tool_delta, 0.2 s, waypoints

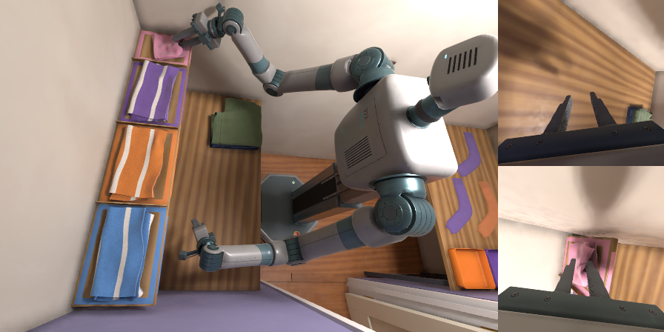R -155 774 815, -80 59 13, 59 81 -2, 27. L -40 1076 107, -25 85 47, -32 -53 79, 46. Base. Camera 1202, 16 92 35, 98 -17 0

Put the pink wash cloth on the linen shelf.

R494499503 L500500500500500500500 B500500500
